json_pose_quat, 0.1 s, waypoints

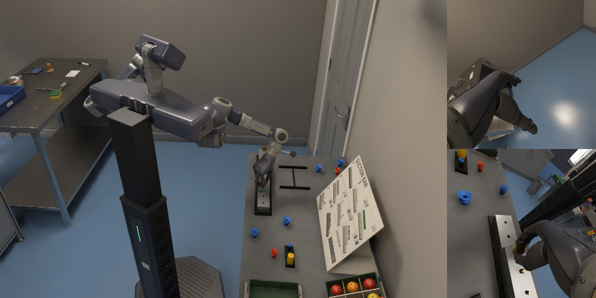R 353 -302 932, 0 1 -100, -98 18 0, 17, tips 13 30 124, 24 62 126, 6 62 125, -10 42 56, -22 42 51. L 426 451 1184, 0 -1 -100, -82 -57 0, 96, tips 15 12 123, 21 -106 124, 4 -106 125, -13 -107 122, -28 -104 102. Base. Camera -813 -925 2023, 67 49 -56, 58 -81 -2
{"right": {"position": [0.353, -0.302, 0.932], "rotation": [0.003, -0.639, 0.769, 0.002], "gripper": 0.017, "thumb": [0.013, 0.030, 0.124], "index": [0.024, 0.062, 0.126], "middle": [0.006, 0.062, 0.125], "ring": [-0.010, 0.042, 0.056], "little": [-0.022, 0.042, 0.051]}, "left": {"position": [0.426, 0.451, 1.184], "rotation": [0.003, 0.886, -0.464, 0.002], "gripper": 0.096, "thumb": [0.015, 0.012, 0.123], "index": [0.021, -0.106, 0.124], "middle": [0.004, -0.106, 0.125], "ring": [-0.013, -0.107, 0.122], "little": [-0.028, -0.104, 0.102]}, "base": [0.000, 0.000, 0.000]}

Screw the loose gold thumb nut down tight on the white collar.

{"right": {"position": [0.352, -0.304, 0.932], "rotation": [0.002, -0.358, 0.934, 0.002], "gripper": 0.003, "thumb": [0.018, 0.044, 0.120], "index": [0.022, 0.053, 0.123], "middle": [0.005, 0.055, 0.123], "ring": [-0.010, 0.041, 0.057]}, "left": {"rotation": [0.002, 0.886, -0.464, 0.001]}}
